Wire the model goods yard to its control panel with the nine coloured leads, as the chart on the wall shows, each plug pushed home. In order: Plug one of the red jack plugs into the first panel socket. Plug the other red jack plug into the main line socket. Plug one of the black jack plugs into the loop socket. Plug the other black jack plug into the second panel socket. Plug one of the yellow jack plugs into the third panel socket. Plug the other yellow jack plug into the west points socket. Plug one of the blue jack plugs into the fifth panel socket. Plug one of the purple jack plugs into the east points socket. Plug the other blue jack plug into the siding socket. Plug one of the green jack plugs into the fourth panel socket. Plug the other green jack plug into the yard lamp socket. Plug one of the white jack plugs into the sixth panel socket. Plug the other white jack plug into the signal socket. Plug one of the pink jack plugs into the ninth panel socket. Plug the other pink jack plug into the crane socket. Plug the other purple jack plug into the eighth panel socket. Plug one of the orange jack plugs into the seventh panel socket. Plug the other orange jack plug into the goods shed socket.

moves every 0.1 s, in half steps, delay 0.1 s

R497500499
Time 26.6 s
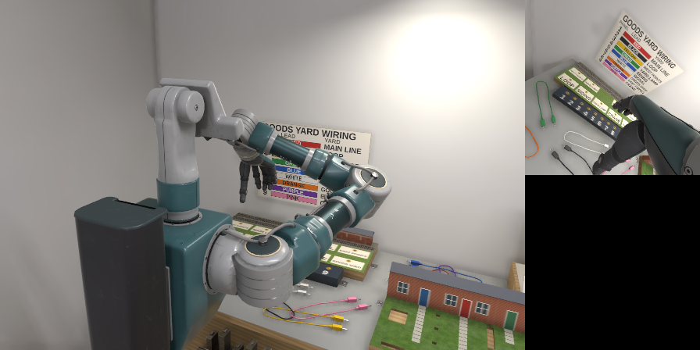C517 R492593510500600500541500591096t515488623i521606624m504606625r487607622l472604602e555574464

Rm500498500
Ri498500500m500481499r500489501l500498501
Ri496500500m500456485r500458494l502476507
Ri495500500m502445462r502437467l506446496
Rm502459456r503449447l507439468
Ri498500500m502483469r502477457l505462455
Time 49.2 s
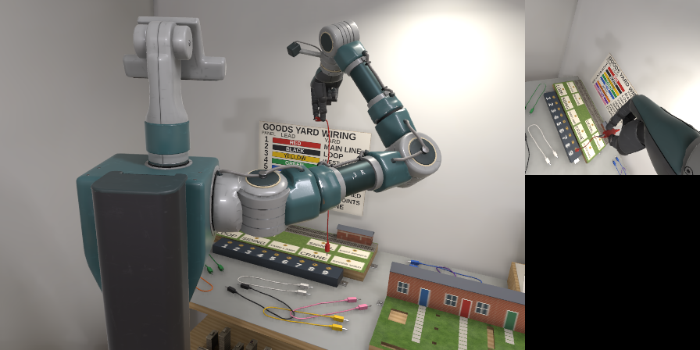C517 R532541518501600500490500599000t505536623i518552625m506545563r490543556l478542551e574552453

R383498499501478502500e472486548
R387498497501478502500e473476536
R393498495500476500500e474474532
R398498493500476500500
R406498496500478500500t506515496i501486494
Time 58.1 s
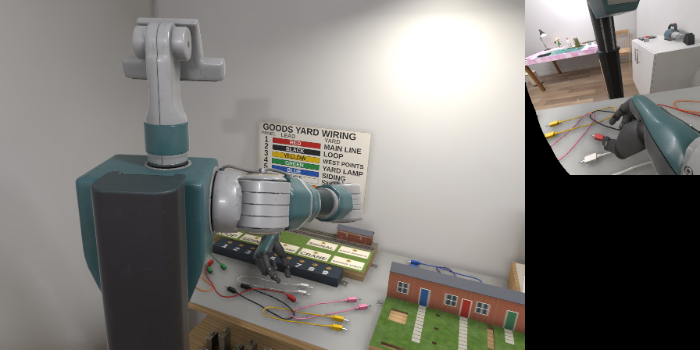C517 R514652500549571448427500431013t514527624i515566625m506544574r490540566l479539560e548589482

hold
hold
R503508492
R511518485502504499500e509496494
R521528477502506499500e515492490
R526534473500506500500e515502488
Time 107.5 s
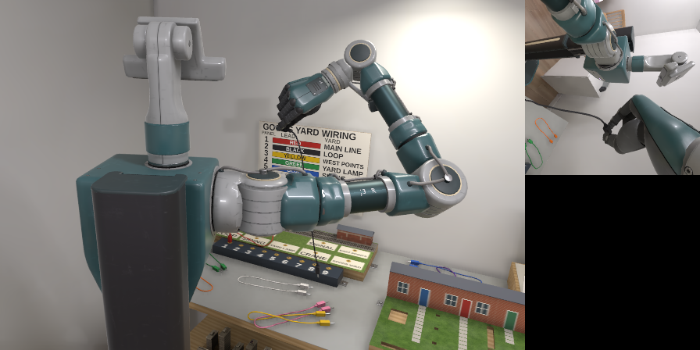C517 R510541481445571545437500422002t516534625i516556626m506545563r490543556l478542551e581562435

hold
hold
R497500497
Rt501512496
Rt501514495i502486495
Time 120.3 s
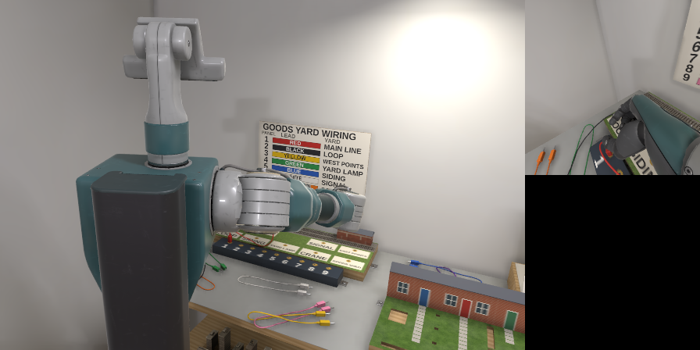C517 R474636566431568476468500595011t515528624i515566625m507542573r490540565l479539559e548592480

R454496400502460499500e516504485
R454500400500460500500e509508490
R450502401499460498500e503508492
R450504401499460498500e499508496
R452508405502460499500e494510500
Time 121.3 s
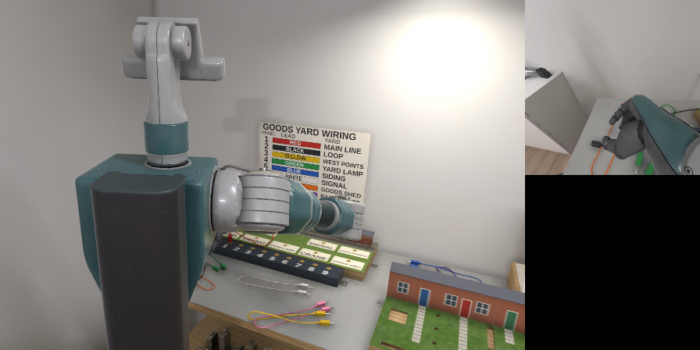C517 R454646519463570440415500552013t515527624i515566625m507543574r490540566l479539559e548598478

R492534486501490497500
R496516495
hold
hold
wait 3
R500500500
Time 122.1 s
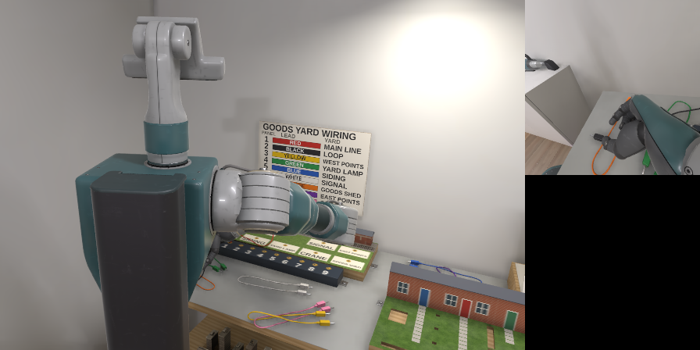C517 R453653516467571438412500547013t515527624i515566625m507543574r490540566l479539559e545602478

hold
hold
hold
R494506490
R490516480500502500500
R484528470500504500500
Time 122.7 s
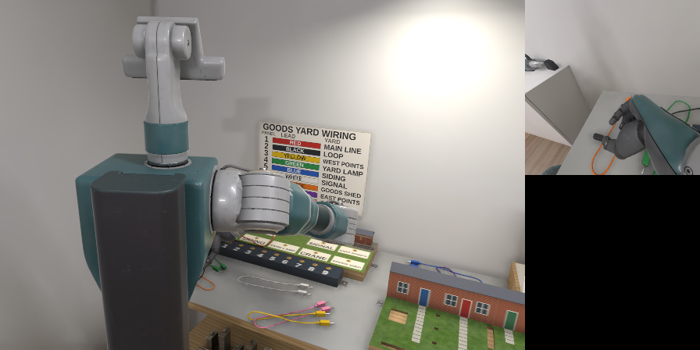C517 R452653516467571438412500547013t515527624i515566625m507543574r490540566l479539559e545602478

R482536464500504500500
R484536470
R488530481500502500500
R494520491
R497512497
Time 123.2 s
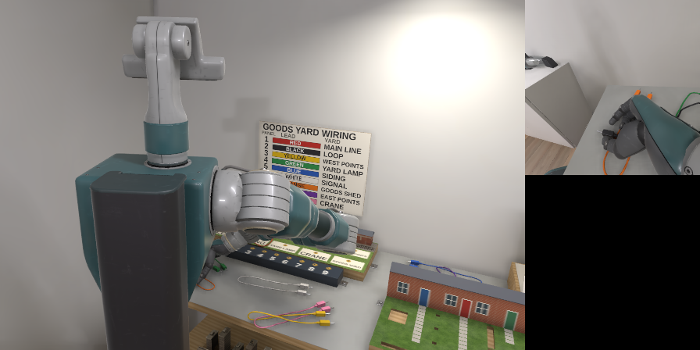C517 R449662509466571438413500549013t515527624i515566625m507543574r490540566l479539559e545607475

R497504499
hold
hold
R499500498t500504500i500496500
R499502498
Rt500504500i500495500
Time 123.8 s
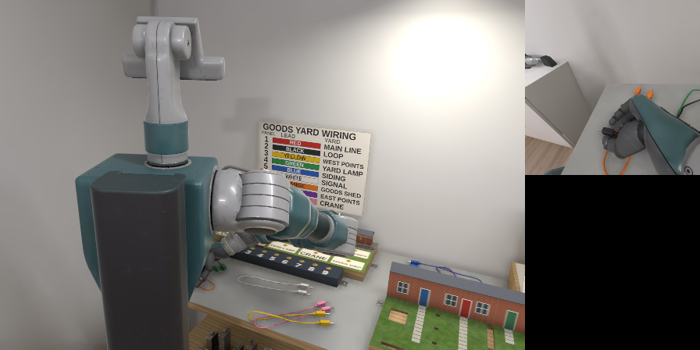C517 R449664509465571438413500549010t515529624i515564625m507543574r490540566l479539559e544608474

Rt500503500i501495500
Rt499503500i500495500
Rt499503500i500495500
Rt499504500i500495500
Rt499500500i500499500
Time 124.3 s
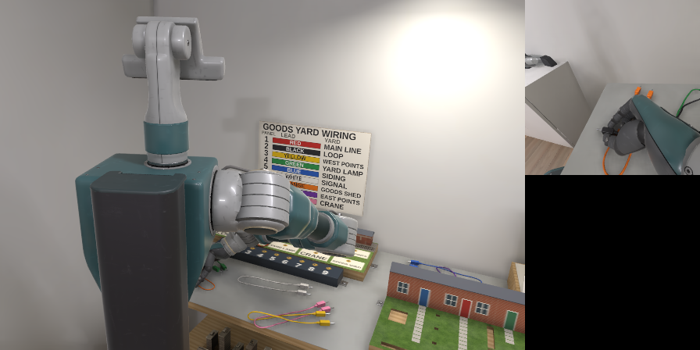C517 R449664509465571438413500549003t516533624i516558626m507543574r490540566l479539559e544608474

Rt500509498i501491497m500500499r500500499
Rt501517494i503482493m500500497r500500497l500500498
Ri503483494l501500497
Rt500510497i502490497m500500497r500500497
Rt500510497m500500497r500500497l501501497
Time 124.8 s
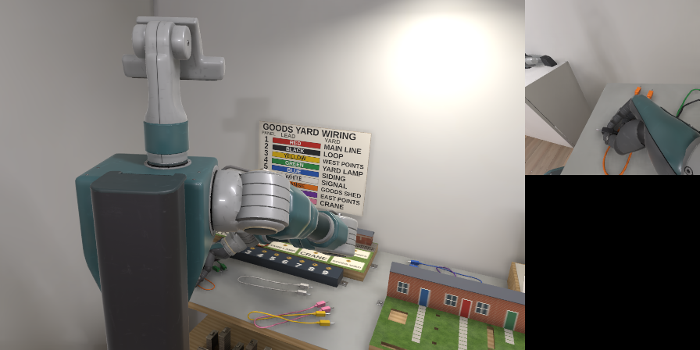C517 R449664509465571438413500549000t516534624i516556626m507543571r490540563l479539557e544608474

Rm500500497r500500497
Ri501489496m500500497r500500497l500500498
R497498499t501512496i502487495m500500497r500501497l500500498
R499490498t501513496i502486495m500500497l500500498
R500476500502498499500m500500497r500501498l500501498e509484505
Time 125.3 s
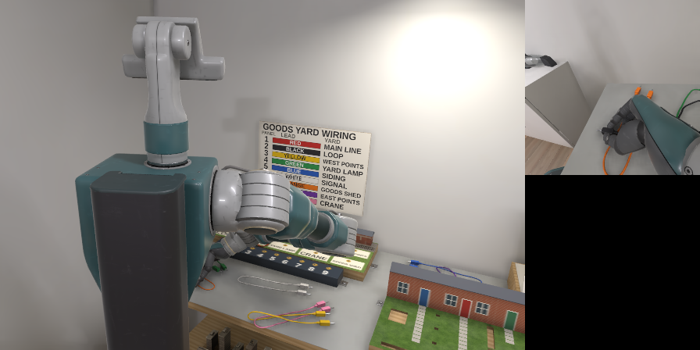C517 R449664509465571438413500549001t516534624i516556626m507544567r490540559l479540553e544608474

R505454507509494496500t501514496e514466514
R511434517518490491500m500501498r499501498l500501499
R517416528527486487500t501515495i503485494l500501499
R520408535535480484500t501518494i503482493r499501499
R524412538538478483500t502521493i504479491m500501499r500502499
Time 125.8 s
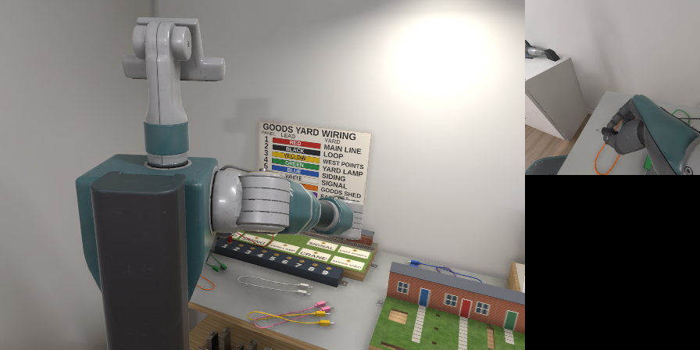C517 R453648514476582448409499542001t515534624i517556626m507545563r490542556l478541551e548598478

R526426539541476484500t502523491i504477489e507438519
R529448542544474485500t502521492i504479490e505450513
R533470545546474486500t502518493i503481492e507464506
R535486544547474488500t502513496i502487495
R535494544548474492500
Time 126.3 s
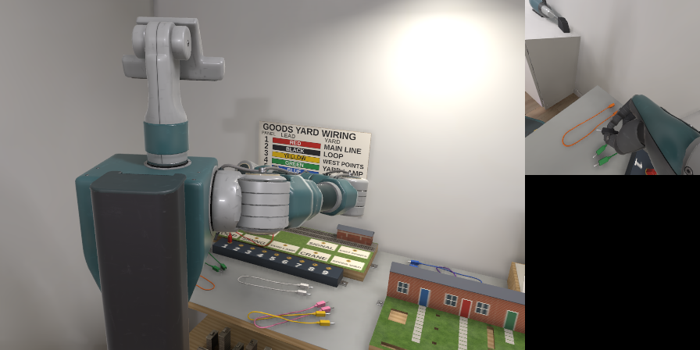C517 R462634527496598482402500520001t515534624i516555626m507545563r490543556l478541551e550583482

R533498545549474494500
R535500544550474495500
R537500544549474500500
R536502542550474502500
R538504543549476504500
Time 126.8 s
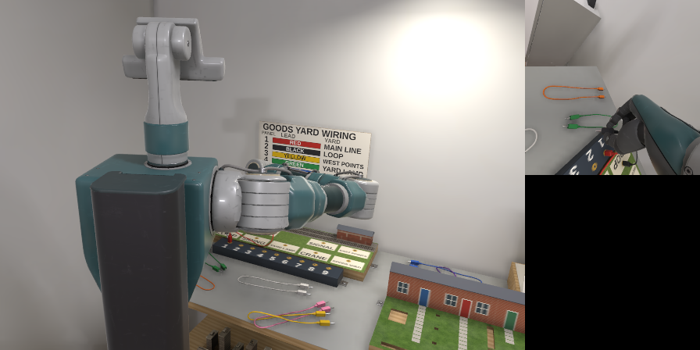C517 R472634542498596527400500495001t515534624i518556626m507545563r490543556l478541551e555583478

R538506543550474506500e524520467
R536522542548474507500e517530467
R533540541544478508500t503514496e508544471
R524552529533482508500t504515495i501485494
R515554518524488506500t503514496i500487495
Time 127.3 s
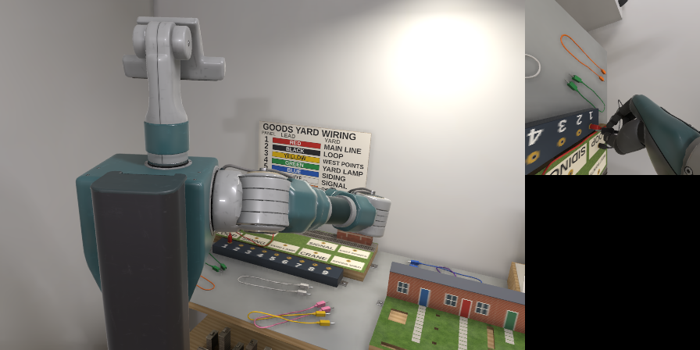C517 R481639555483576562404500473001t515534624i518556626m507545563r490543556l478541551e560590469

R505540507514494503500
R501524502i502487495
R497510499
hold
hold
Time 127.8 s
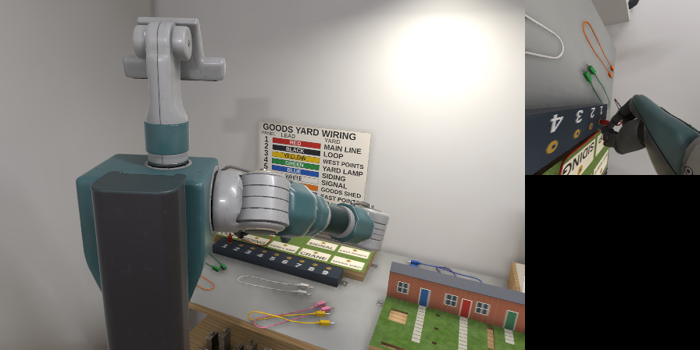C517 R483647557478571568405500469002t516534625i516556626m507545563r490543556l478541551e559598467

hold
hold
hold
hold
hold
R494498479502498499500
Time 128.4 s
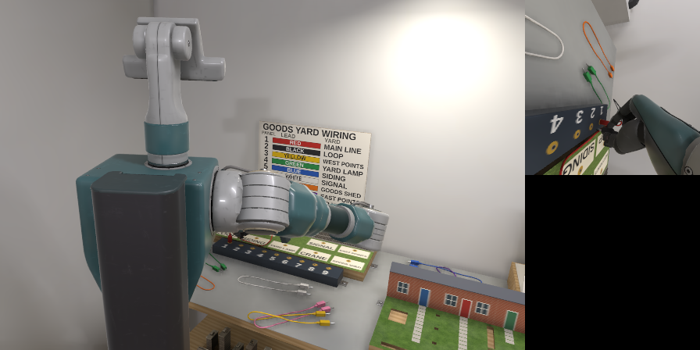C517 R483647557478571567405500469002t516534625i516556626m507545563r490543556l478541551e559598467

R492498462504498500500t502513496i502488496
R493506466
R497514482t502512496
R499514498i501489496
R500508511t501511497
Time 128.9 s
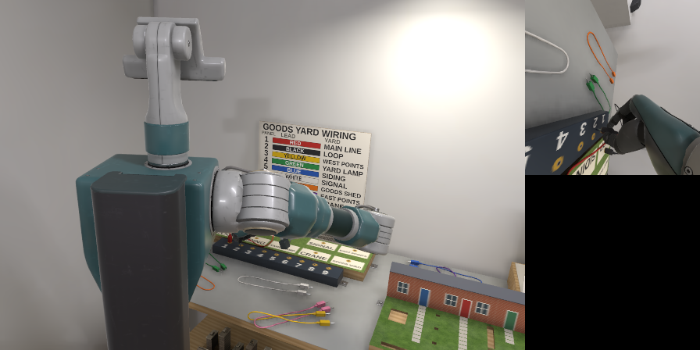C517 R482649551478569569405500469001t516534625i517556626m507545563r490543556l478541551e561598463

R498500516
R498498516
R499498513
R501498508t500511497i502488496
R500500504e498494507
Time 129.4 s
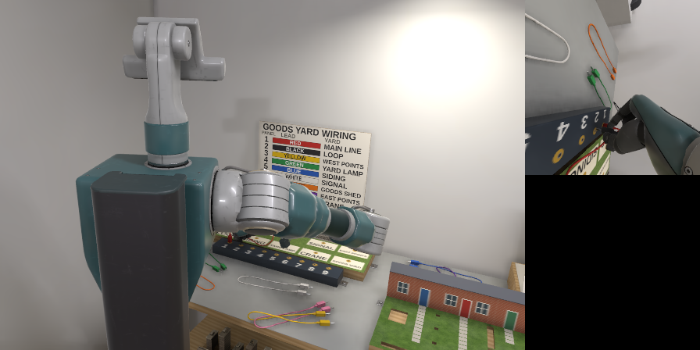C517 R482650555478569568405500469002t516534625i516556626m507545563r490543556l478541551e559600465

Re500494504
R496502500
R496504500
R494504502
R493502505
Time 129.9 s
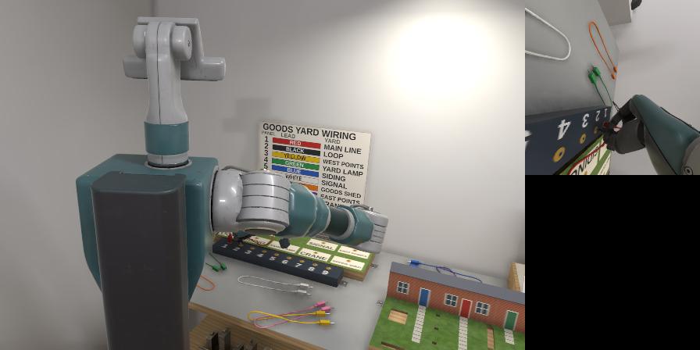C517 R482651556478569568405500469002t515534625i516556626m507545563r490543556l478541551e558599466

hold
R496500501
R499502496
R502504493
hold
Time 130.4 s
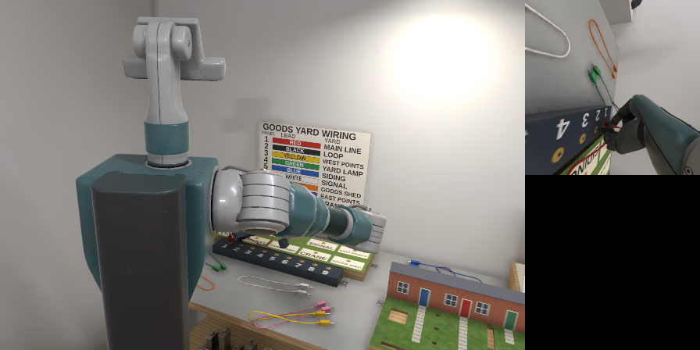C517 R481651556478569568405500469002t515534625i516556626m507545563r490543556l478541551e558600467

hold
hold
hold
R499506498
R502514499t501512496i502487495
